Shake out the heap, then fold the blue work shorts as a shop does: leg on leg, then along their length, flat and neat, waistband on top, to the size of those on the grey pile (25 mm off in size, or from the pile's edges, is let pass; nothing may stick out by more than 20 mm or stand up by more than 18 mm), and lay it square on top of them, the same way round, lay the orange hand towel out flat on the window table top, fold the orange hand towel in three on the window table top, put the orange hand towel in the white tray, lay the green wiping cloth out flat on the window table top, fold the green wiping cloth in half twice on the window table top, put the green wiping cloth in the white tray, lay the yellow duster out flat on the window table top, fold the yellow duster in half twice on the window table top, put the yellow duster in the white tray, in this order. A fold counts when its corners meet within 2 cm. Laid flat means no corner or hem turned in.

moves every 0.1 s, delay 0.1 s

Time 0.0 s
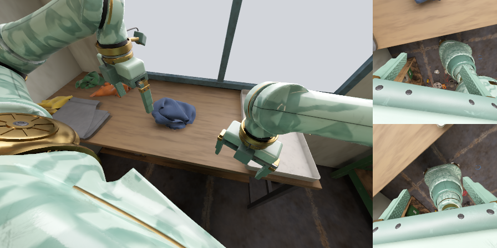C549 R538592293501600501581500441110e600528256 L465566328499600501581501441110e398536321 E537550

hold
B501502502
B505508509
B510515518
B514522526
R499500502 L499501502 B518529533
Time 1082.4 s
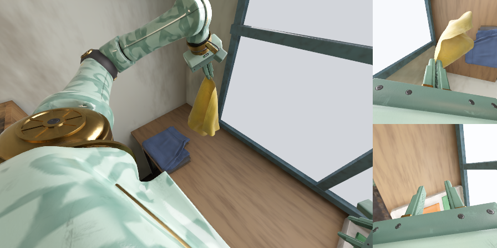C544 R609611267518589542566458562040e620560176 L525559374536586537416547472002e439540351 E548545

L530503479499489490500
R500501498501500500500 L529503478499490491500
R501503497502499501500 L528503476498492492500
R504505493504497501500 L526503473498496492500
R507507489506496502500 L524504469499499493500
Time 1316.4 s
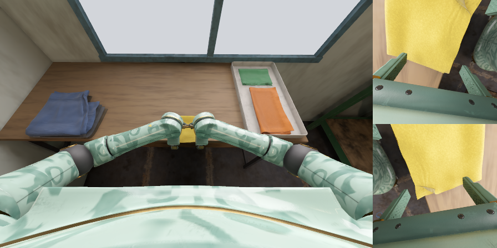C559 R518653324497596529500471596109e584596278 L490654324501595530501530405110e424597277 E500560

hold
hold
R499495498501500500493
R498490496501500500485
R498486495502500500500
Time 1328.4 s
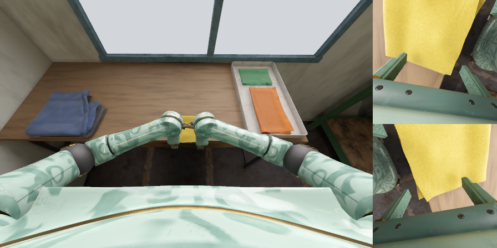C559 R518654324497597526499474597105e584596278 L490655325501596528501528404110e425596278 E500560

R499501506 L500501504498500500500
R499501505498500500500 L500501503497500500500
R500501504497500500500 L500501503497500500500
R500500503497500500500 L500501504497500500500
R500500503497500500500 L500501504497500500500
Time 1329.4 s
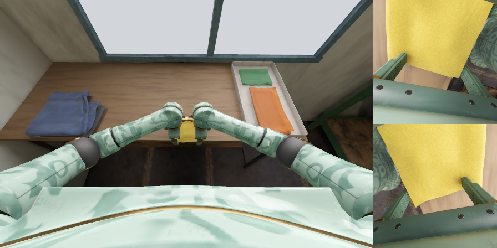C559 R518655329497599516499484599105e579594283 L490656329502598518501518402110e428594282 E500560

R500500503499500500500 L500500504
R501500503 L500500503
R501500502499500500500 L500500502499500500500
R500499502 L500499502499500500497
R499499502499500500500 L500499502
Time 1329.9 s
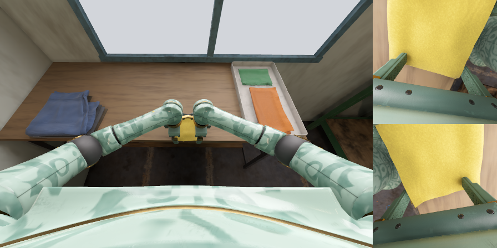C559 R518655331497599514499486599105e579593284 L490656331501599516501516401110e429594283 E500560

hold
L499499501500500500500
hold
hold
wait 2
R499499500502500500500 L500498500502500500500
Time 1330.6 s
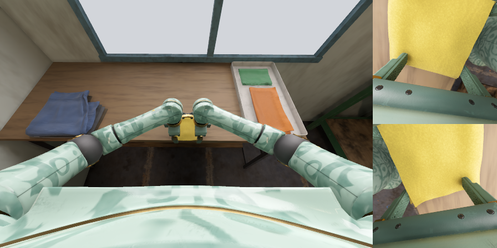C559 R518655331497599513499487599106e578593285 L490656331502599515500515401107e430593284 E500560

R499498500504500500500 L500497499504500500500
R500497499506500500500 L500496498506500500500
R500496498507500500500 L500497497507500500500
R500496496506500500500 L500498496506500500500
R500497494505500500500 L500497495505500500500
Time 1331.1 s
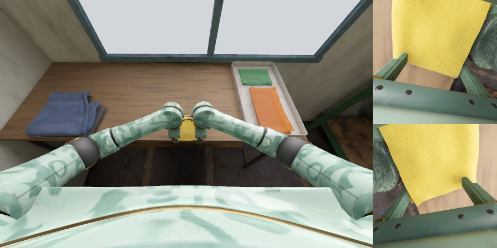C559 R518654331497598521499479598105e580594283 L490655331502597524500524403107e428594282 E500560

R500498492504500500500 L500497494504500500500
R500498491504500500500 L500497492503500500500
R500498491503500500500 L500498491503500500500
R500498492503500500500 L500498491503500500500
R500498493 L500499492503500500500
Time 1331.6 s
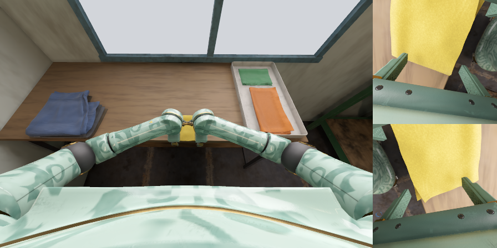C559 R518653327497596528499472596105e583595280 L490653327502595531500531405107e425596279 E500560

R500499493502500500500 L500499494502500500500
L499499496
hold
L500500500
hold
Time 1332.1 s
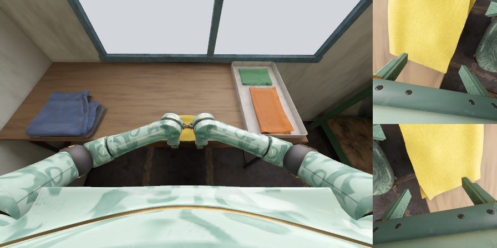C559 R518653324497595531499469595105e584596278 L490653325502594533501533406107e424597277 E500560

R500498499500500500492 L500499499500500500495
R500493497 L501494498
R500487495499500500485 L501489496499500500491
R500484494498500500500 L502485495498500500500
R500483494497500500475 L501483496497500500480
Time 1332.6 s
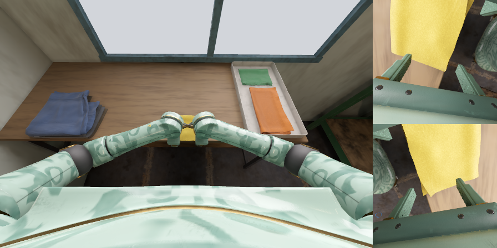C559 R518649323497595530499470595084e584596278 L490650324502595532500532405093e424597277 E500560

R500486500495500500500 L501487502494500500500
R499492508492500500471 L501493509491500500476
R499497515490500499500 L501497515488500500500
R499499518489500499484 L501499516487500500492
R499503515491500500500 L501503513489500500500
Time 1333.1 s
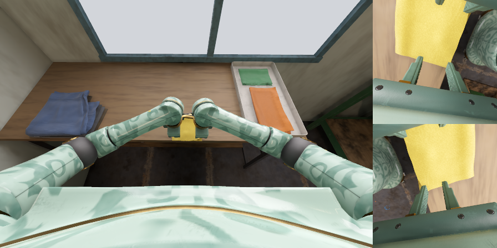C559 R518644326497599517499483599017e582593282 L490645328502599517501517401040e426594282 E500560

R499506512494500501494 L501508509492500500500
R500510509496500500500 L501511506494500500500
R500512508498500500500 L499513504496500500500
R501512505498500500500 L499514502497500500500
R501510502 L499512500498500500500
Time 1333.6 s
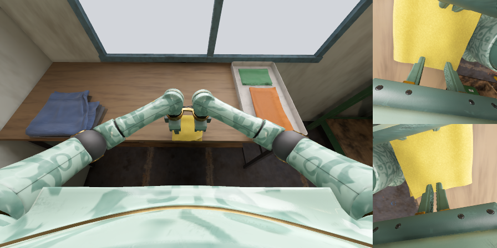C559 R517649332497600507499493600008e577591287 L491651332502600504501504400040e433592286 E500560

R501508498499500500500 L499509499499500500500
R501506495499500500503 L500507499
R501503493498500500503
R502501492498500500503
R502500492499500500496 L500500500
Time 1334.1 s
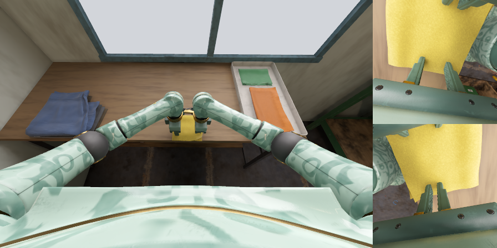C559 R518653331497600504499496600012e576592286 L491655332502600502501502400040e434592286 E500560

R502501492499500500500
R502501492 L500500500
R502501492499500500500
R502501493
R501501494498500500500
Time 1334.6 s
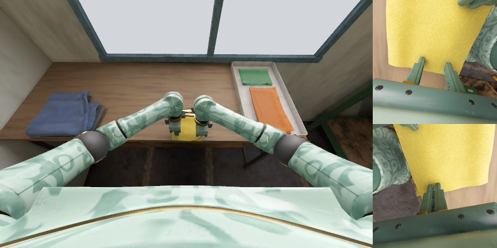C559 R519653327497600502499498600003e578593284 L490655332502600502501502400040e434592286 E500560

R501501495
R501501495
R502501495499500500500
R502501496 L500500500
hold
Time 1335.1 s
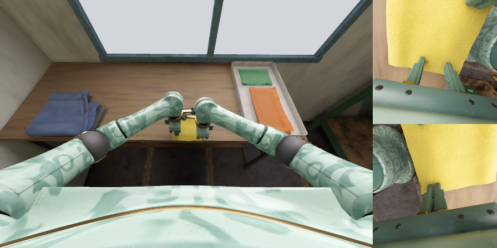C559 R520654324497600500499500600003e579593283 L490655332502600502501502400040e434592286 E500560

R500500499 L500500500500500500497
L500500500500500500509
hold
hold
hold
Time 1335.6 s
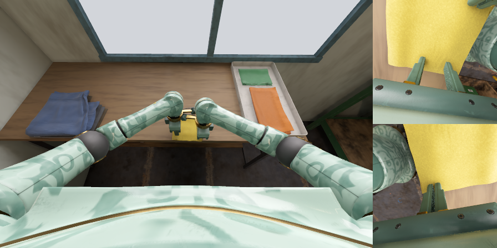C559 R520654324497600500499500600003e579594283 L491655332502600502501502400039e434592286 E500560

hold
R500501500
R500504500
R500506500
R500507499
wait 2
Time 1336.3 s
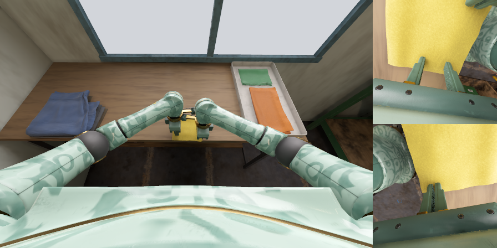C559 R520655324497600500499500600003e579594283 L490655332502600502501502400039e434592286 E500560

R500506499
hold
hold
R500505499
hold
hold
R500506499
hold
hold
hold
hold
R500505499
hold
R500506499
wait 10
R500505499
hold
R500506499
hold
hold
hold
R500505499
R500503499 L499501500
R500502499
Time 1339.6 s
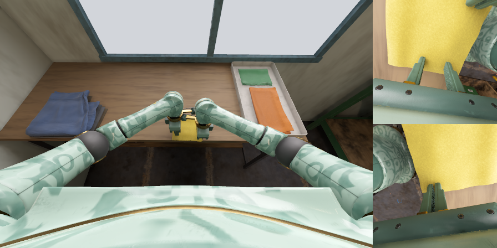C559 R520655324497600500499500600003e579594283 L490655332502600502501502400039e434592286 E500560

R500501500 L500502500
hold
hold
L500501500
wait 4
R500501501 L500501502
R500501503 L500501504
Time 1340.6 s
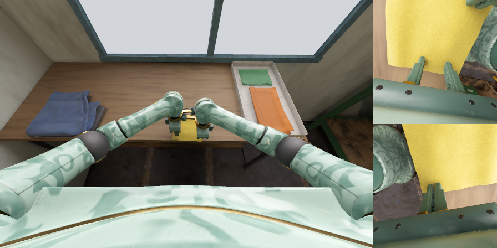C559 R520655324497600500499500600003e579594283 L490655332502600502500502400040e434592286 E500560

R500501505 L500501505
R500501506 L499501506
R500501506 L499501506
R500501506 L499501506
R500501506 L500501507
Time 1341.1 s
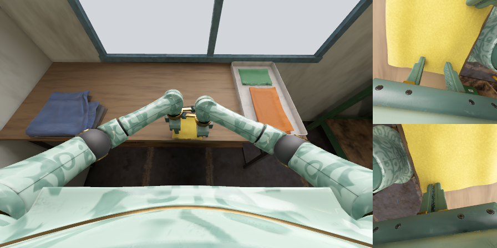C559 R520655327497600500499500600003e578593284 L490655335502600502500502400040e436591287 E500560

R500501505 L500501506
R500501504 L500501505
R500501503
L500501502
hold
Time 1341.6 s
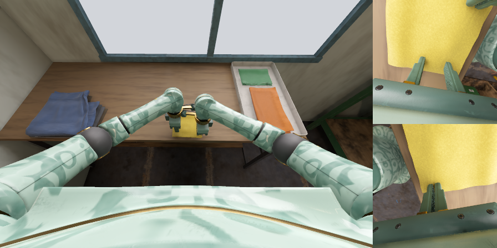C559 R520655329497600500499500600003e577592285 L490655337502600502500502400040e437590288 E500560

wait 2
R501498500 L500498500
R501495499 L500494501
R501491499 L500490501
R500488500500500500511 L501488501
R499488505502501500500 L501487501503500500500
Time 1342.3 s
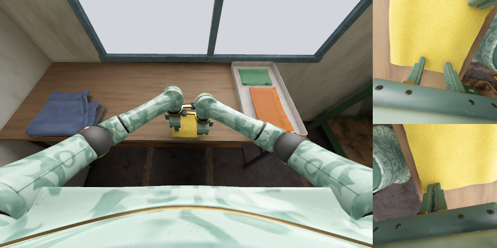C559 R520653328497600500499500600003e578592285 L490653337502600502501502400039e436590288 E500560

R498489510504500500517 L500487501505500500500
R498489515506500500500 L498488502506500500500
R497488518507500501510 L498489502506500500500
R497489517507501500500 L499491501506500500500
R497492513506500500500 L500493501505500500500
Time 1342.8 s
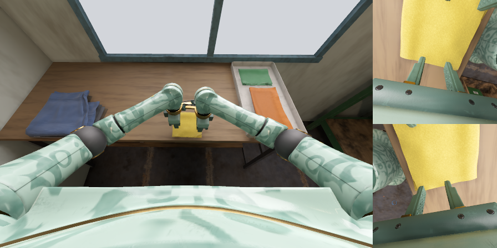C559 R519647335497600508499492600040e578590288 L490646338502599511501511401039e433590288 E500560

R498496507 L500496500503500500500
hold
hold
hold
R498503497499500500489 L499500500
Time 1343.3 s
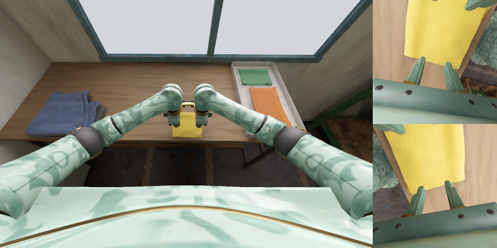C559 R518645338497599513499487599040e577589289 L490645338502599515501515401039e431590288 E500560

R494506493497500500474 L497500500
R492509491496500500500 L496500500
R492509490496500500492 L496500500
R493509491496500500500 L496500499
R494508493496500500500 L497500499
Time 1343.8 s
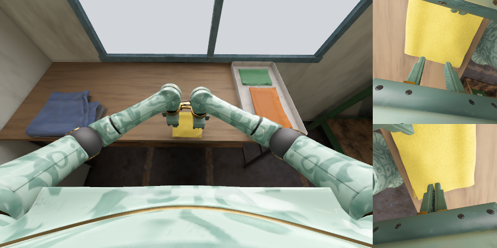C559 R515648334497600507499493600003e574590288 L489645338502599515500515401039e430590287 E500560

R496505496 L498500499
hold
R500500499
hold
hold
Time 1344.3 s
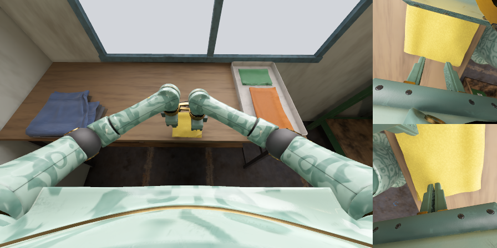C559 R514650333497600505499495600003e572591288 L488645338502599515500515401039e429590287 E500560

R501501497
R501502494499500500500 L500499500
R501503492
R501503491499500500500
R503503491498500500500
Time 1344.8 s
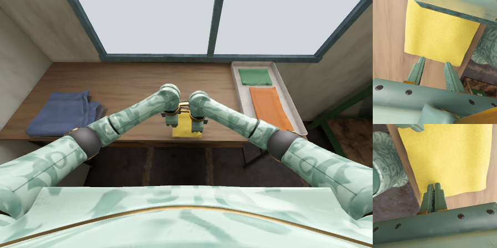C559 R514651331497600504499496600003e573592287 L488645338502599515501515401039e429590287 E500560

R503502492
R503502492498500500500
R503502492498500500500
R503501494498500500500
R502501496
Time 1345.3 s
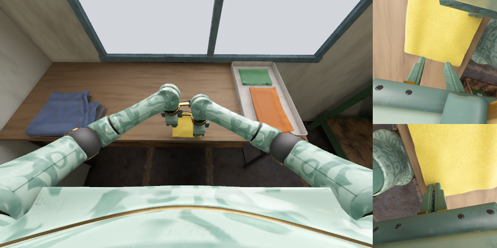C559 R516653326497600500499500600003e575593285 L488645338502599515500515401039e429590287 E500560

R501502497
R500502498
R500501499
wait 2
R500500500
R500502500
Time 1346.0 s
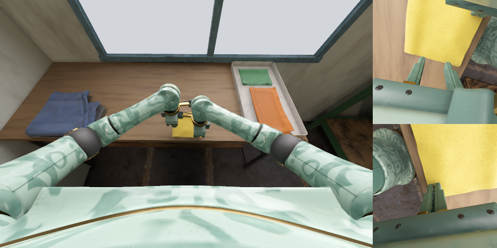C559 R516654325497600499499500600003e576593285 L488645338502599515501515401039e429590287 E500560

R500504500
R500506499
R500506499
R500507499
R500506499
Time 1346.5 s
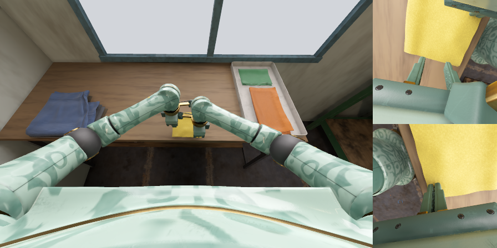C559 R516655326497600500499500600002e575593285 L488645338502599515500515401039e429590288 E500560

hold
R500505499
hold
hold
hold
hold
hold
hold
R500504499
hold
R500505499
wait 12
R500499500
R500497500
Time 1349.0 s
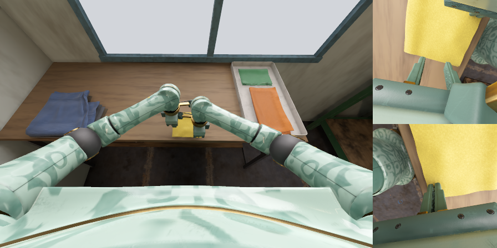C559 R516655326497600500499500600003e575593285 L488645338502599515501515401039e429590287 E500560

R500494500
R501490500500500500513
R502489507502500500500
R502491514504500500528
R502493518505500500500
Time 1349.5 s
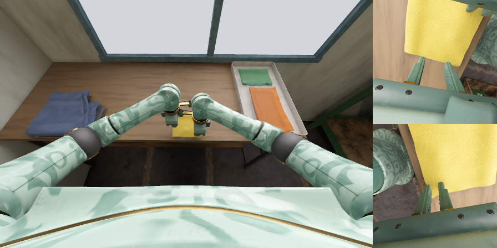C559 R517651328497600502499498600028e576592286 L488645338502599515500515401039e429590287 E500560

R501493519505500500509
R501493518505500500500
R502494515504500500500
R502496508
R501498503
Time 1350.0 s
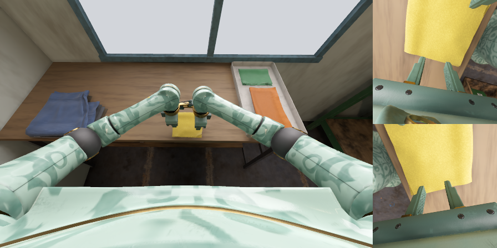C559 R518648337497600509499491600040e576590288 L488645338502599515501515401039e429590287 E500560

hold
hold
R503504496498500500478
R505507494496500501467
R505508493495500501500
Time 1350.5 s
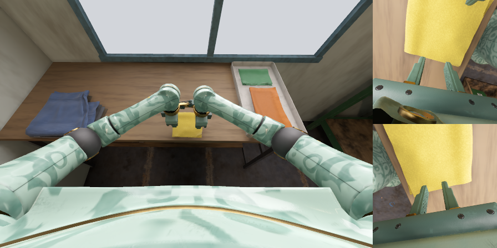C559 R518649336497600507499493600013e576590288 L488645338502599515501515401039e429590287 E500560

R505507492496500500500
R503506492497500500500
R502505494497500500500
R502504496
R501503496499500500500
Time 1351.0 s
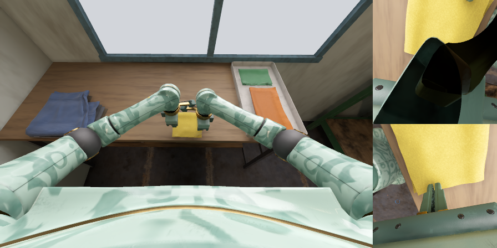C559 R520652333496600501499499600003e577591287 L488645338502599515500515401039e429590287 E500560

R501503497
R500503498
hold
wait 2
R500501499
R500504499
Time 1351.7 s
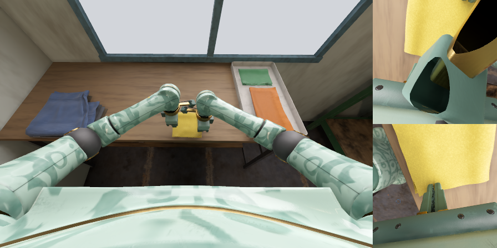C559 R520653332496600500499500600003e577591287 L488645338502599515500515401039e429590287 E500560

R500506500
R500506500
R500506500
hold
hold
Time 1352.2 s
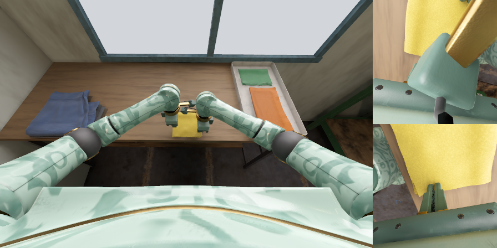C559 R520655332496600500499500600003e576592287 L488645338502599515500515401039e429590288 E500560

hold
hold
hold
R500505499
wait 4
R500506500
hold
hold
R500505499
hold
hold
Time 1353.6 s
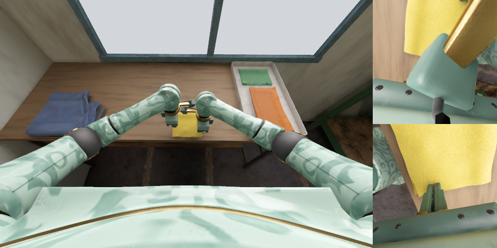C559 R520655332496600500499500600003e576592287 L488645338502599515501515401039e429590288 E500560

hold
hold
R500506499
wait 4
R500505499
hold
hold
R500499500
R500497500
R500494500
R500489500501500500520
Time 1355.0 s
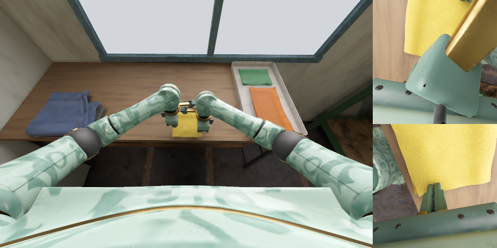C559 R520654332496600500499500600003e577591286 L488645338502599515501515401039e429590287 E500560

R497487506503500499500
R493488512505500499532
R493490514506500500500
R494492512506500500500
R497495507
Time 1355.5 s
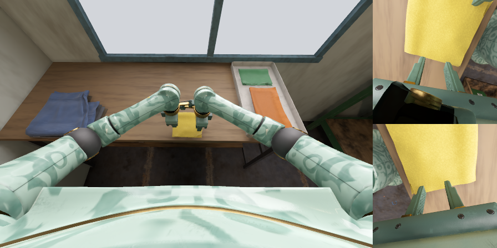C559 R518649336497600506499494600039e576590288 L488645338502599515501515401039e429590287 E500560

hold
hold
hold
R499499500499497500508 L492498497502500500503
R497499500497493500519 L483496494504500500507
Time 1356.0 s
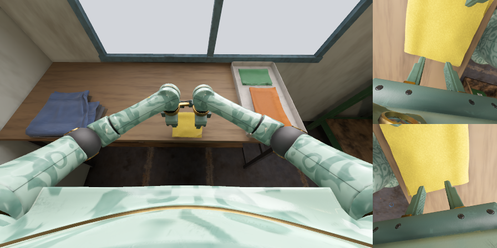C559 R518648338497600509499491600039e575589289 L488645338502599516500516401041e429590287 E500560

R496499500496490499500 L474494493505500500500
R496499500495488499511 L471493494505500500503
R495500501495487500500 L470495492505500500500
R495500501496487500505 L472496491506500500500
R493502500497485499500 L479498492505500500500
